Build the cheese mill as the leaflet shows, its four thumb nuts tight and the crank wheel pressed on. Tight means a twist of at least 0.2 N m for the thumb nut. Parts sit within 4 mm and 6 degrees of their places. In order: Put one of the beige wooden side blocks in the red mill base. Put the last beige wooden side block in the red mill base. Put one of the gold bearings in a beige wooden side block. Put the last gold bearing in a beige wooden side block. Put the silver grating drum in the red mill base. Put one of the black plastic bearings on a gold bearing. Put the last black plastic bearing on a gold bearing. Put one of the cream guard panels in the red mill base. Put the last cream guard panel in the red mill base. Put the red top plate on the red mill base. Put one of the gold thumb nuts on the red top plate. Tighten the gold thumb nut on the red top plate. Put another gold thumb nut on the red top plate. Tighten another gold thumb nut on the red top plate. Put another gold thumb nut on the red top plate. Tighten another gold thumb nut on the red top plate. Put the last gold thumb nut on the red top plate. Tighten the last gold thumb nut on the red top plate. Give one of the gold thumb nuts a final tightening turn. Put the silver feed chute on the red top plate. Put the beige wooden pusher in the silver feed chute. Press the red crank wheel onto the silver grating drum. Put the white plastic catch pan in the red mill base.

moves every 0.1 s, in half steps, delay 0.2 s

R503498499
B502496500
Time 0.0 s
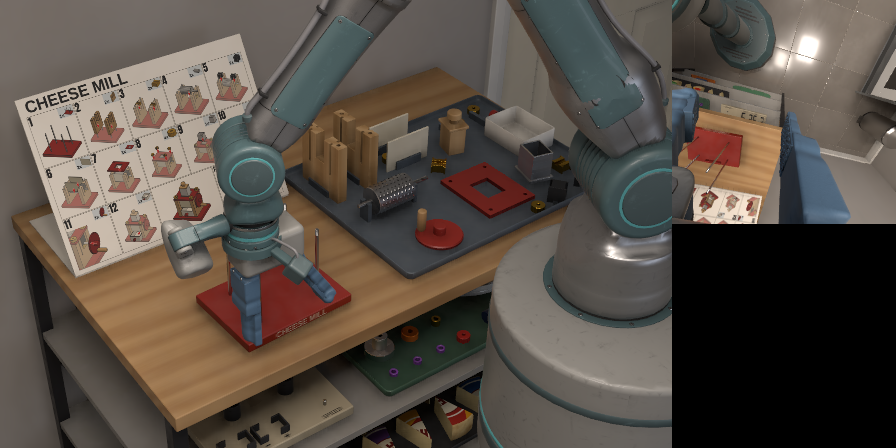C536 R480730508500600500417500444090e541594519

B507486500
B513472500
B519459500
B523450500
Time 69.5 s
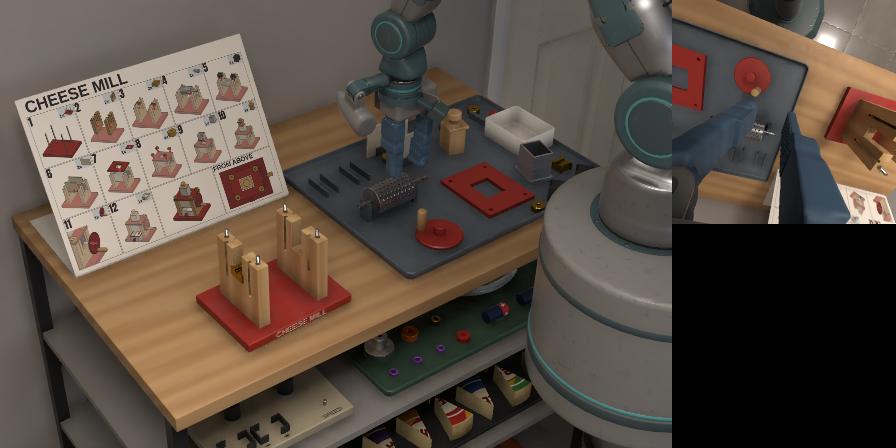C536 R533753634500600499420499439034e565603607

R586508562
R589510562
R589510562
R586510562
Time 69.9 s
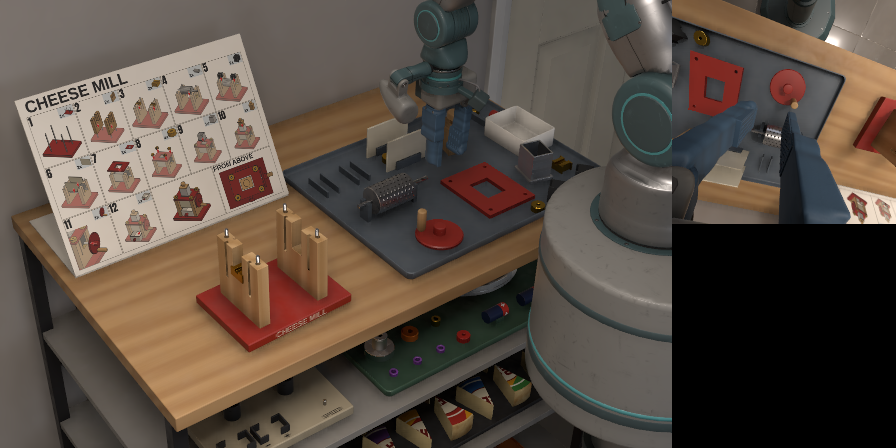C536 R550755647500600499420499440034e575604616

R585508563501502498500
R585506563
R584506565
R583508563
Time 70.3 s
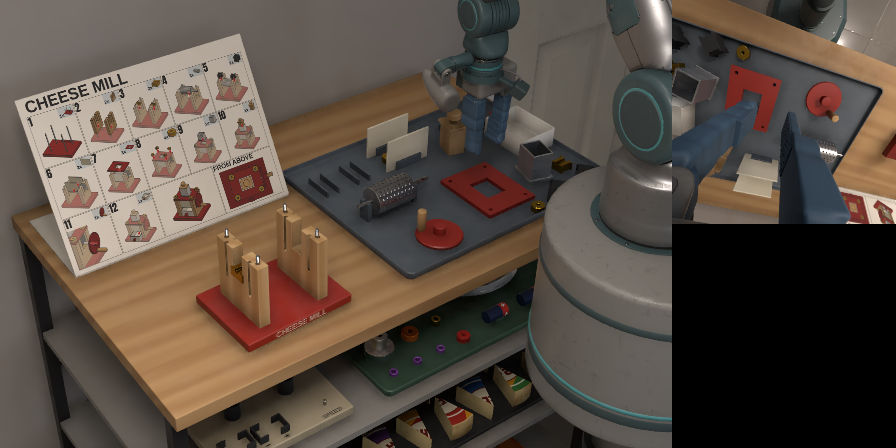C536 R568757661500600499419499441034e585606625

R582512560
R582512560
R581510562501502498500
R583510563
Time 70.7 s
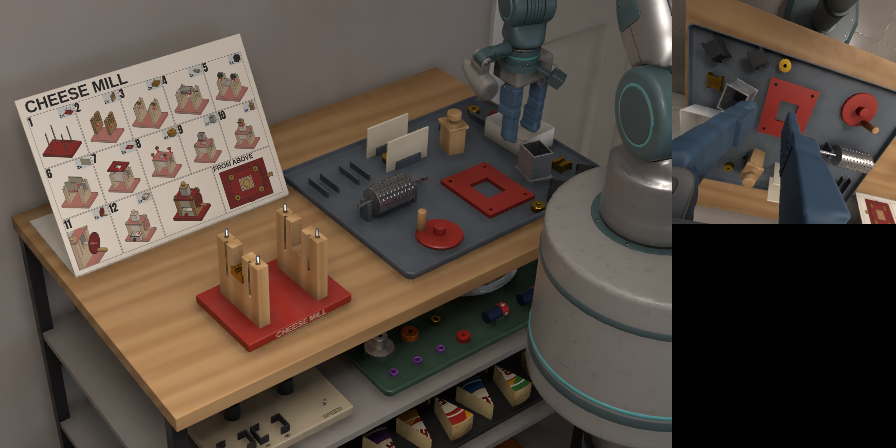C536 R585760674500600499419499441034e596609634

R583512563
R578520559
R570528553
R541538532
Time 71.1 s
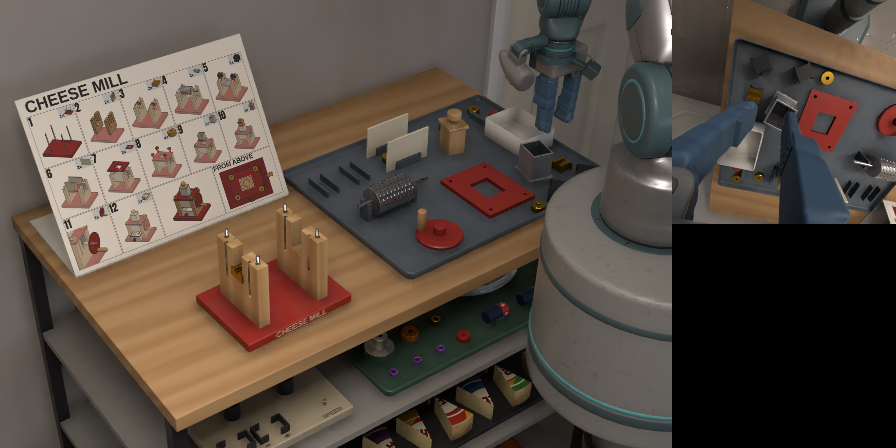C536 R602763687500600499419499441034e607615641

R515542511
R497528498
hold
R500498497
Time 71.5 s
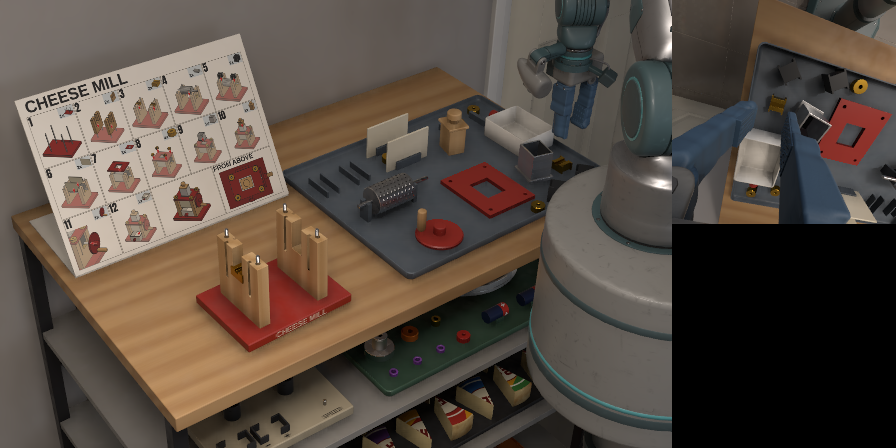C536 R608771691500600499419500441034e610622647

hold
hold
hold
R497496498
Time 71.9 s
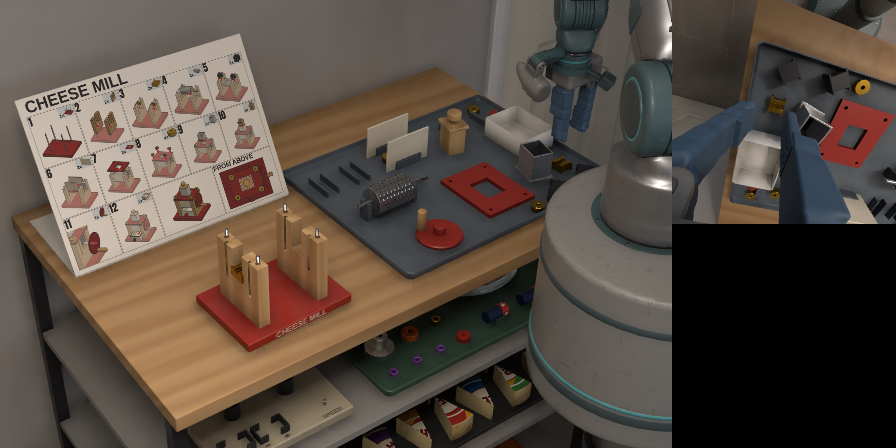C536 R608771691500600500419500441034e610622647

R495498496
R495498496
hold
hold
R500496497500500500503
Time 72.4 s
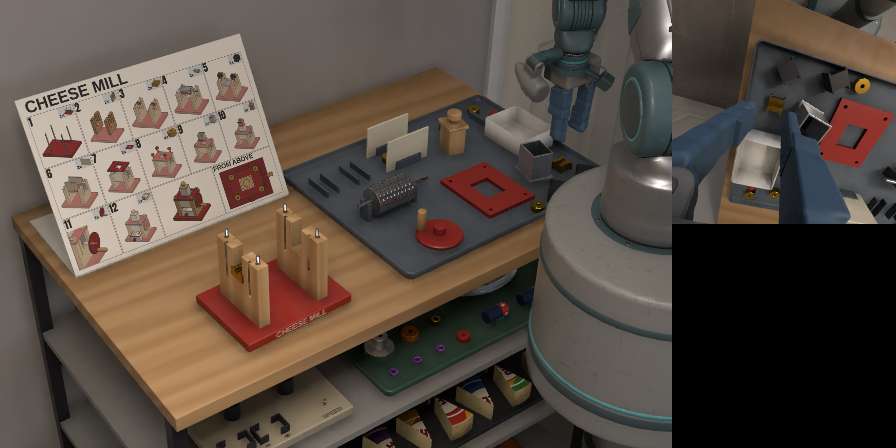C536 R607771691500600500419500441034e610622647

R502500497
R504504495502500501496
R505508494
R505508494
R504510495
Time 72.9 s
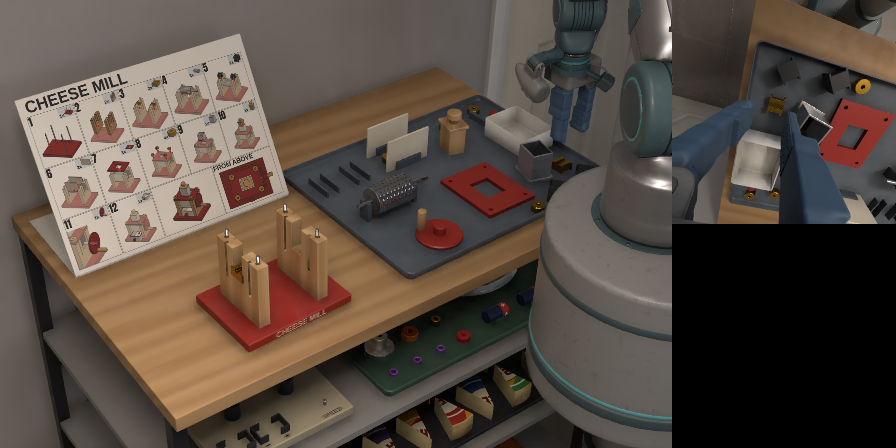C536 R608772691500600500419500441037e610623647

R501510496
R501510496
R500508497
R500508497
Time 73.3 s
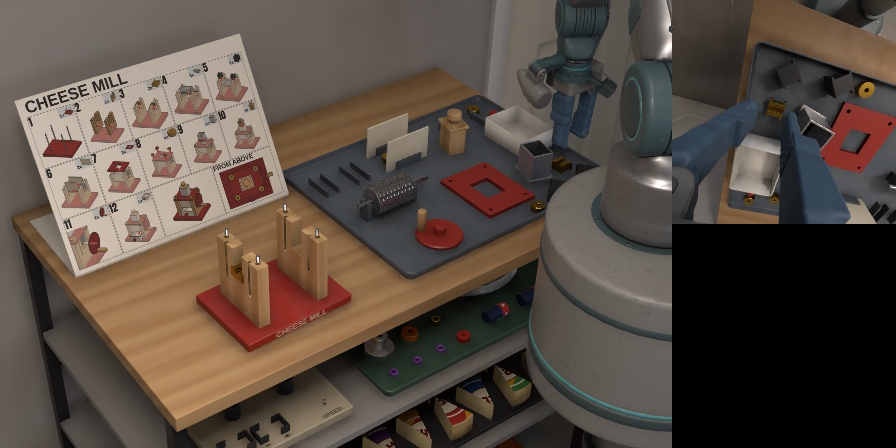C536 R608775690500600500419500441034e611625648

R500508497
R500508497
R500508497
R500510497
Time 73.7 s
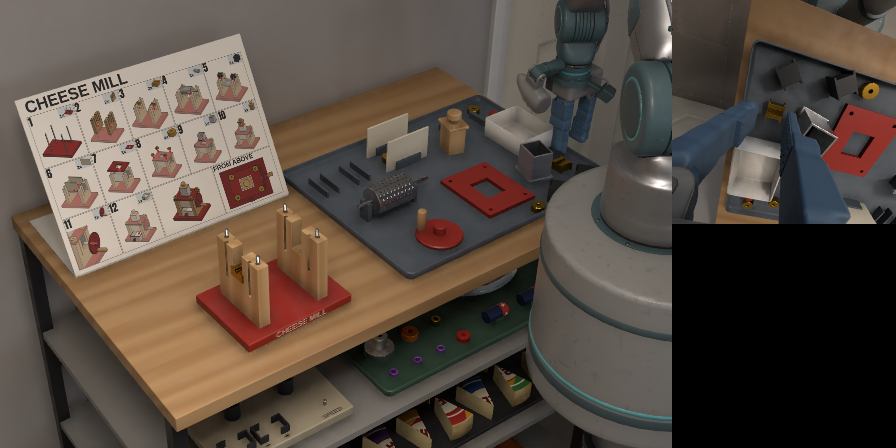C536 R608777690500600500419500441034e610626649

R500510497
R500508497
R500508497
R500510497
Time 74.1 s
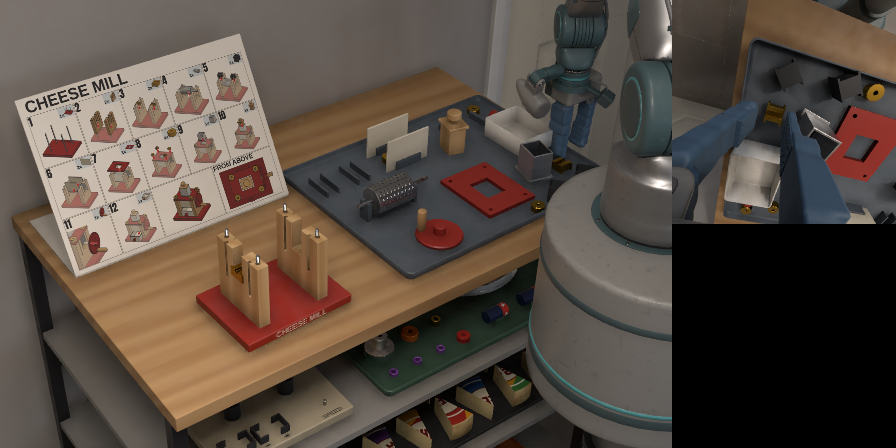C536 R608779690500600500419500441034e610628651

R500510497
R498510499
R498508499
R500508497
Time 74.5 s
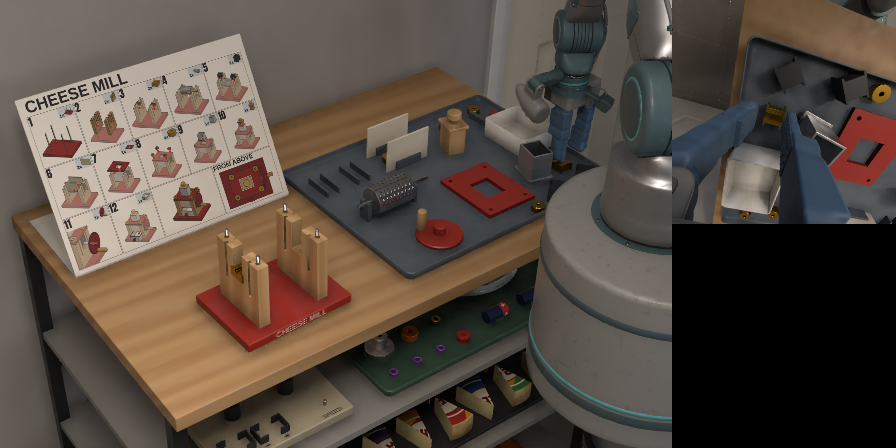C536 R608782690500600500419500441034e610630652

R501508496
R501510498
R501510498
R501510498
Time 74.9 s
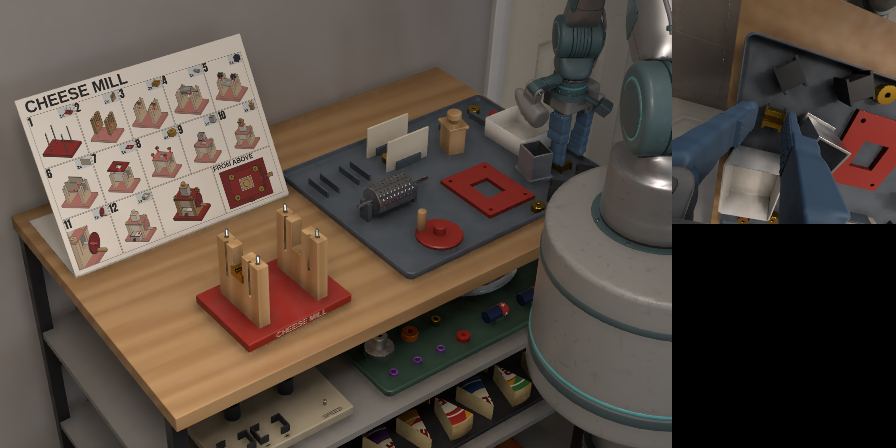C536 R608784690500600500419500441034e610632653

R500498497
hold
hold
hold
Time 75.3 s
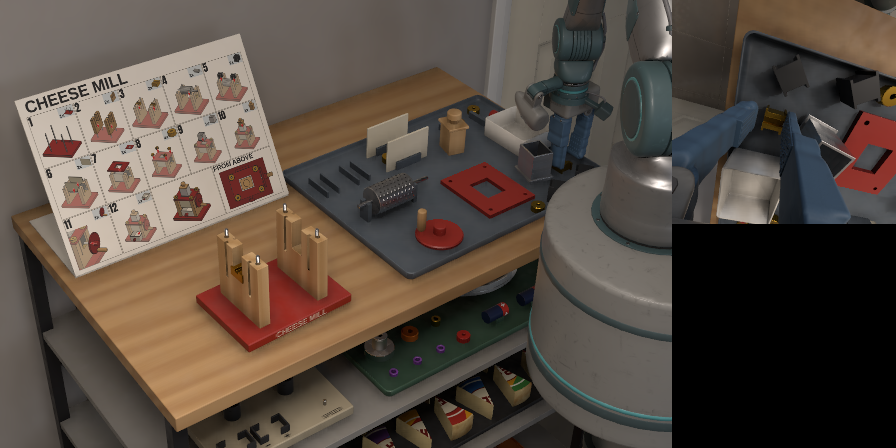C536 R608785691500600500419500441034e610633653

hold
hold
R500496497
R498494496
hold
R498496496
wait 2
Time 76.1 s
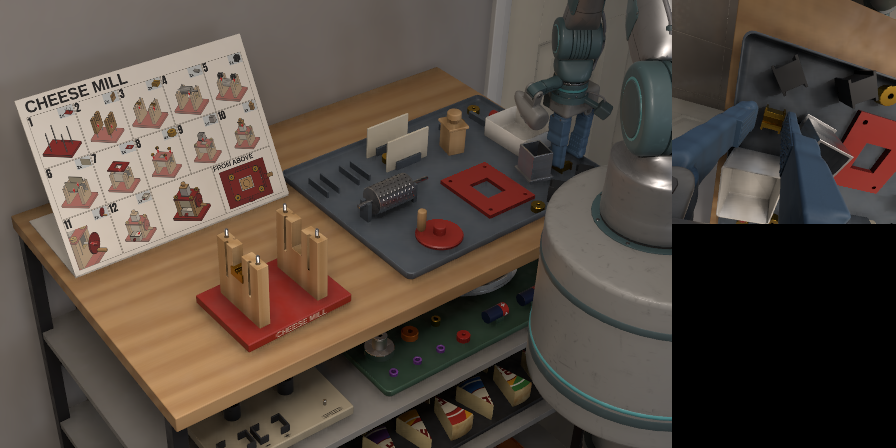C536 R608785690500600500419500441034e610632653

hold
R500502497
R499508494
R501510496
R500508497
R500506497
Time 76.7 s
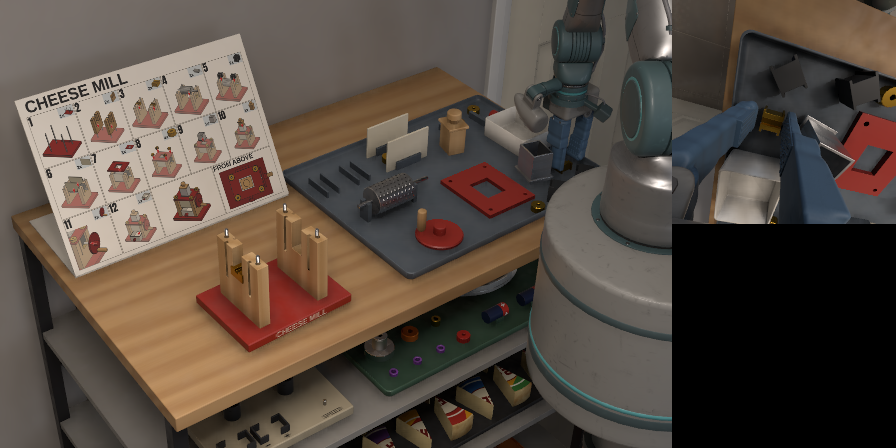C536 R608787690500600500419500441034e610634654

R500504497
R500504497
R500504497
R500504497
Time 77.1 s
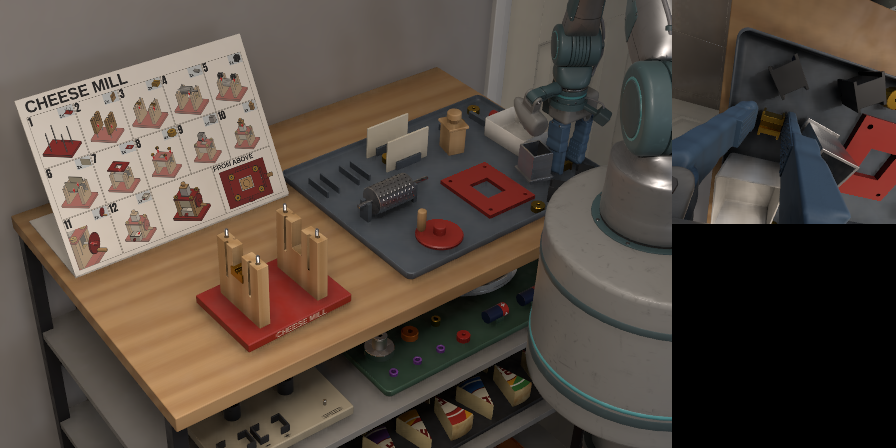C536 R608788690500600500419500441034e610635654

R498504499
R498504499
R500504497
R500498497
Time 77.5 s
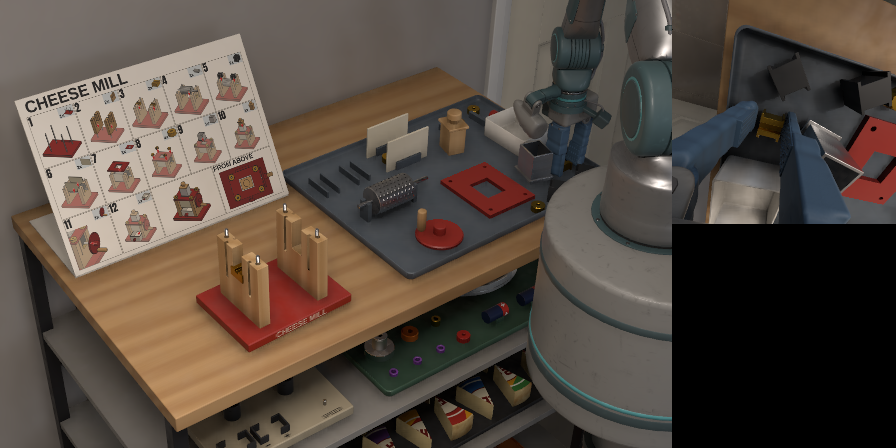C536 R608789690500600500419500441034e610636655

hold
hold
hold
hold
hold
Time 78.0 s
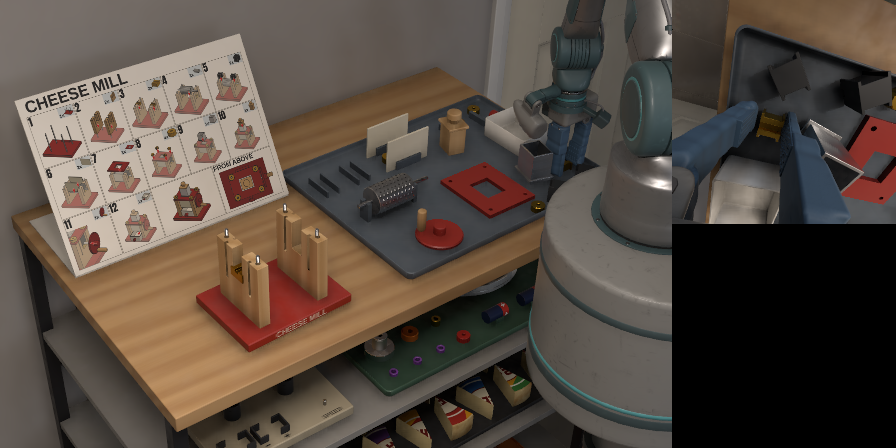C536 R608789690500600500419500441034e610636655

R501496498500500500495
R502496501500500500466
R502496501
hold
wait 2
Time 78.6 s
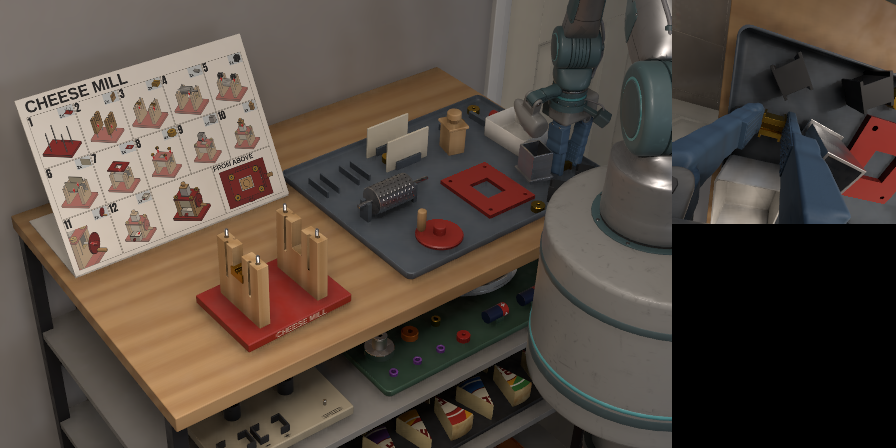C536 R608789690500600500419500441026e610636655

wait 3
R500478497
R500458497
R501432498
R501420496
R487420488
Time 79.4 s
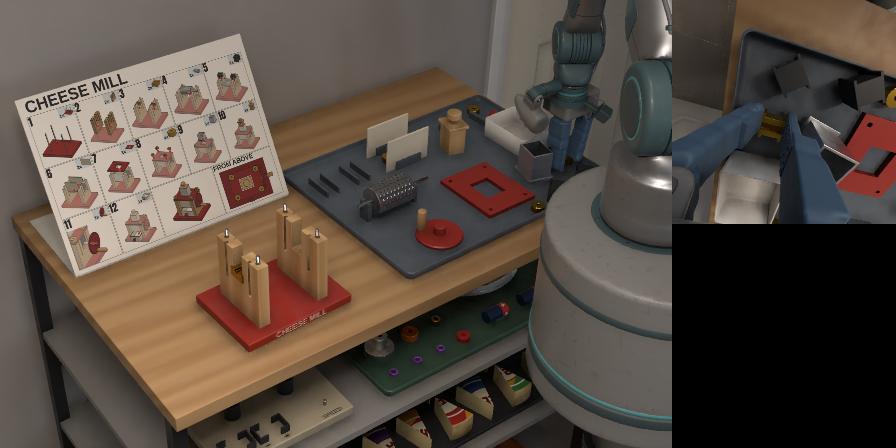C536 R608784690500600500419500441026e610630652

R469430475
R449444461
R437454454
R430462450
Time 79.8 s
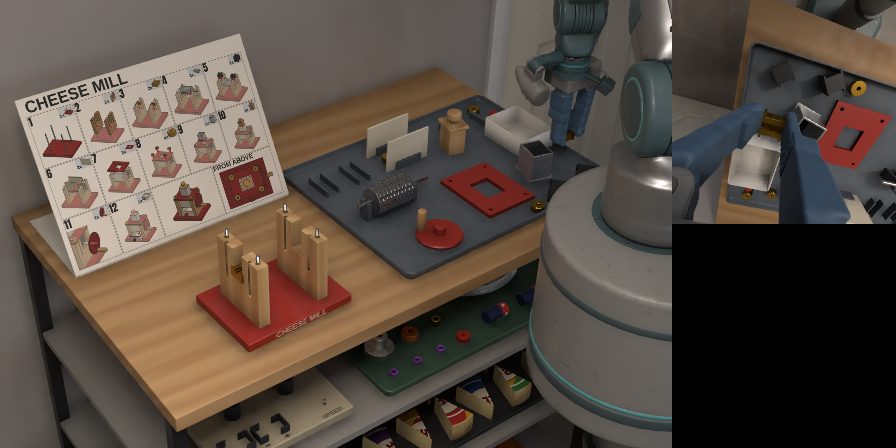C536 R605769687500600500419500441026e607618643

R427466447
R427476444
R426484442
R426490442
